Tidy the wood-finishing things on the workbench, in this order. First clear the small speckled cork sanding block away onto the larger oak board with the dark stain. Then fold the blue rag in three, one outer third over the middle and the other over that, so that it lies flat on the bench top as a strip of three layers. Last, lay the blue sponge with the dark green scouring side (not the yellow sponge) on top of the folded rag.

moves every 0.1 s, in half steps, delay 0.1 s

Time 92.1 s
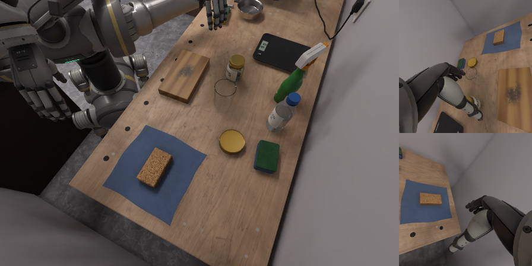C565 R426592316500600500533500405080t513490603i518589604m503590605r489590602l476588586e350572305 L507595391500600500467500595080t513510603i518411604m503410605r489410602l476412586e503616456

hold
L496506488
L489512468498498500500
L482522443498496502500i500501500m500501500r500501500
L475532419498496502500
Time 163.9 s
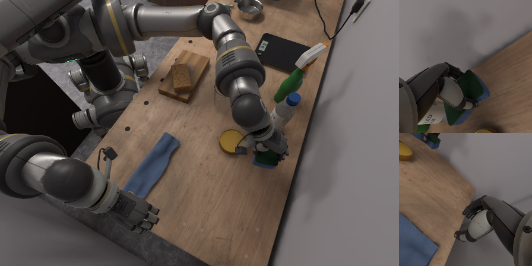C565 R468631261500600500590500455039t512514605i518565605m503566605r490566602l477568592e376602300 L551637298500600500404500527046t514491605i517432606m503433605r489436602l476435592e512595384

hold
L496500500
L478496497500502502500t499494500i500502500
L454490492500504502500t499493499
L425482487502508500500t499492499i500503499m500502499e498494498
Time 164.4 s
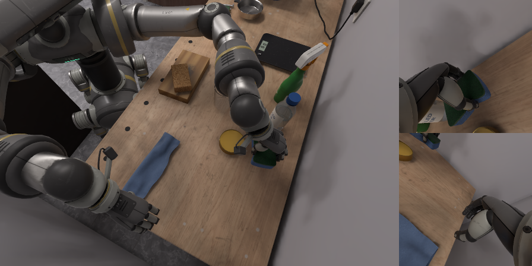C565 R468631261500600500590500455039t512514605i518565605m503566605r490566602l477568592e376602300 L549636298499600500404499528048t514492605i517431606m503432606r489436602l476436592e512594384

L405480483504510500500t499490499i500504499
L397482484504510502500t499492500i500503500
L393484486502510502500t499494500
L391488486502512502500t499495500i500501500
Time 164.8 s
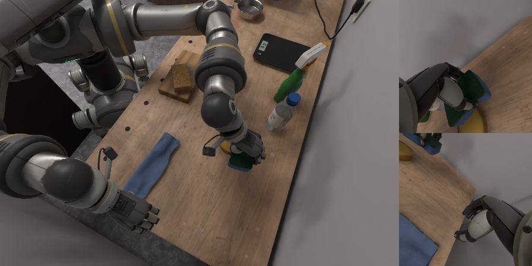C565 R468631261500600500590500455039t512514605i518565605m503566605r490566602l477568592e376602300 L530633295499600502406499534046t514491604i517432605m503433605r489436602l476436592e511592382

L393492486502512500500t499495500m500501500
L394498488500510500500t499496500
L392504492500508500500e483488471
L392510494498506502500e483494467
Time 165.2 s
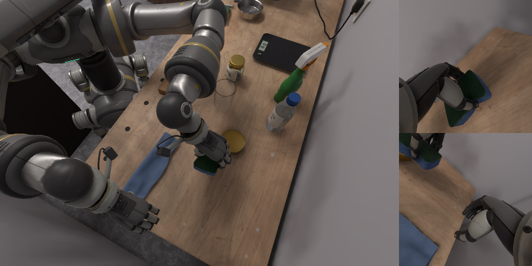C565 R468631261500600500590500455039t512514605i518565605m503566605r490566602l477568592e376602300 L506631292499600502409498542048t514492605i517431605m503433605r489436602l476436592e508587378

L392516496498508502500t499493500e481494465
L394522498498508500500t499492499i500503500m500502500e479494463
L396524500498508500500t499491499
L390530496498512494500
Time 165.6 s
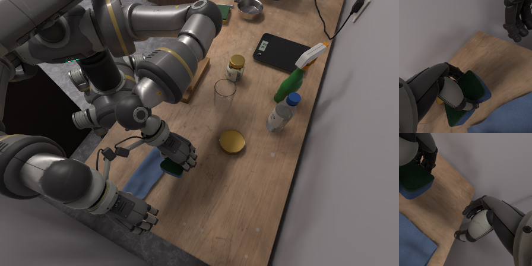C565 R467630260502600499590498457039t512514605i518565605m503566605r490566602l477568592e374603299 L484634291497600501411497545048t514493605i517431605m503432605r489436602l476436592e504586371

L410534497500508490500t499493500
L446544500t499495500
L474550499t499496500i500502500
L494544500502500498500m501501500
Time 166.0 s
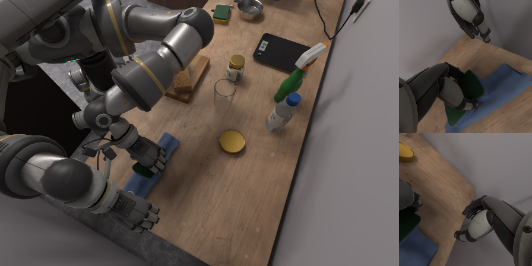C565 R468631261501600500590499456039t512514605i518565605m503566605r490566602l477568592e375602300 L465642291499600499414500551047t514492604i517431605m503433605r489436602l476436592e498585362

L500530500500500500500t499496500i500501500r501502500
L500514500t499500501i500497501m500496500r501497501l500495500
Lt499508501i500490501m500489500r500487501l500486499
Lt499512500i500487500m500484500r500482500l500481496
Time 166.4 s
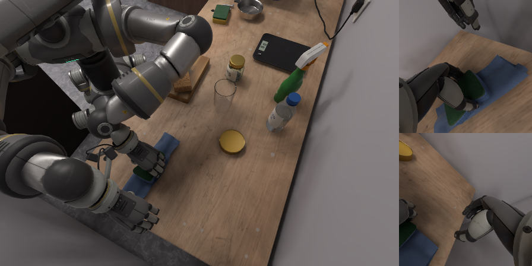C565 R468631261500600500590500455039t512514605i518565605m503566605r490566602l477568592e376602300 L464649291499600499414500551051t514494605i517430606m503431605r489435602l476435592e498588360

Lt499510499i500489499m500486499r500483499
Li500493499
L500500500m500497500r500496499
hold
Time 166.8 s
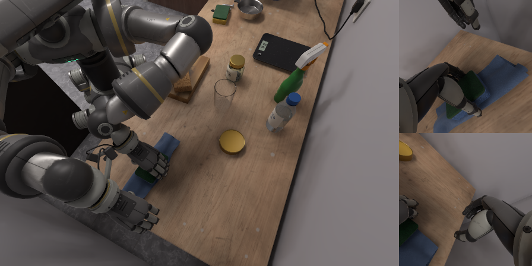C565 R468631261500600500589500455039t512514605i518565605m503566605r490566602l477568592e376602300 L464649291499600499414500551078t513506604i517416605m503415605r489415602l476416588e498588360

Lm500501500l500499500
Lm500501500
hold
L500496500
L500480500e502498504
L500460502
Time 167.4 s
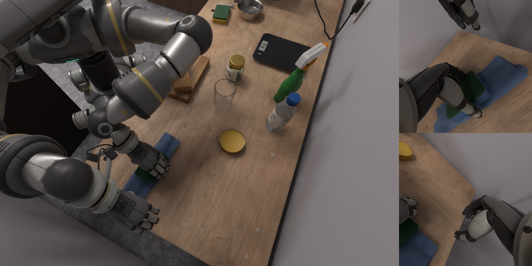C565 R468631261500600500590500455039t512514605i518565605m503566605r490566602l477568592e376602300 L464648291499600499414500551079t512507604i517415605m503415605r489414602l477416588e498588360

L502442506
L504430514t500501500i500499500m500499500r500499500l500498499
L507428532
L512432548
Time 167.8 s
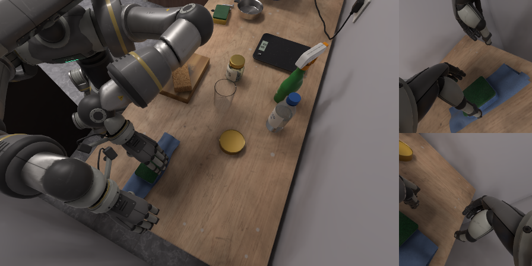C565 R468631261500600500590500455039t512514605i518565605m503566605r490566602l477568592e376602300 L465635293499600499414500551080t512508604i517414605m503415605r489414602l477415587e498583363

L514440558t500501500i500499500m500498500r500498500l500499499e522484551
L514448558e520490549
L511462542m500498500l500499499e515494537
L507476524
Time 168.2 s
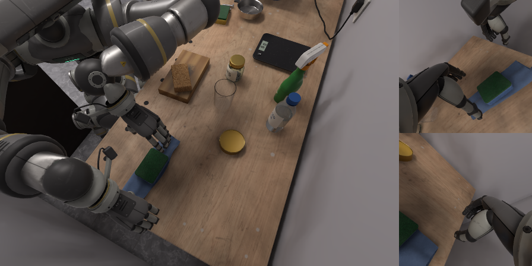C565 R468631261500600500590500455039t512514605i518565605m503566605r490566602l477568592e376602300 L468622305499600499414500551080t512509604i517413605m503413605r489412602l477416588e502579374

L502488512
L500494506
hold
hold
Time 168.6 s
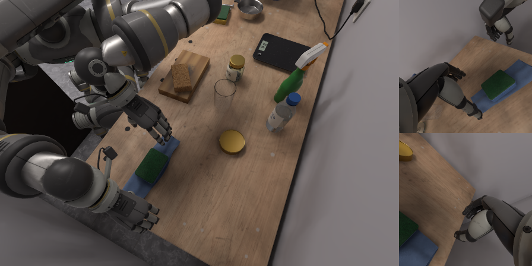C565 R468630261500600500590500455039t512514605i518565605m503566605r490566602l477568592e376602300 L468620307499600499414500551080t512509604i517414605m503412605r489411602l477416588e504578378

hold
hold
hold
hold
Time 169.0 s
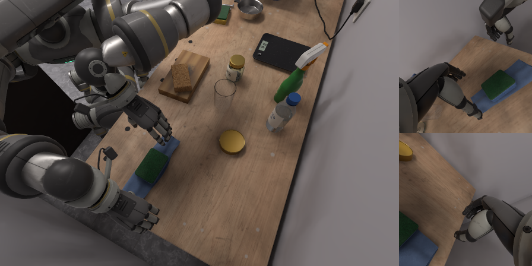C565 R468631261500600500590500455039t512514605i518565605m503566605r490566602l477568592e376602300 L468620307499600499414500551080t512509604i517414605m503412605r489411602l477416588e504578378

hold
hold
hold
hold
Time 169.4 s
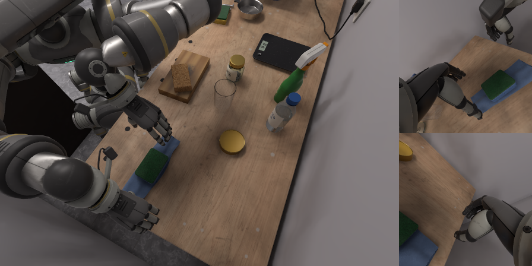C565 R468631261500600500590500455039t512514605i518565605m503566605r490566602l477568592e376602300 L468620307499600499414500551080t512509604i517414605m503412605r489411602l477416588e504578378

done
